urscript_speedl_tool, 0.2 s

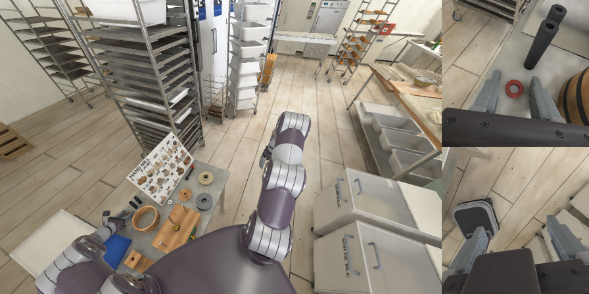R 287 713 535, 0 100 0, 92 0 39, 94. L -577 950 320, 10 62 78, 99 0 -13, 44. Base. Camera 970, 0 73 68, 100 0 0

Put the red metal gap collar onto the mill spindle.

speedl(in_tool([0.000, 0.000, 0.000, 0.00, 0.00, 0.00]), a=5) # right
rq_move(0) # right
speedl(in_tool([0.000, 0.000, 0.001, -0.01, 0.00, 0.00]), a=5) # left
rq_move(245) # left
set_base([0.000, 0.000, 0.00])
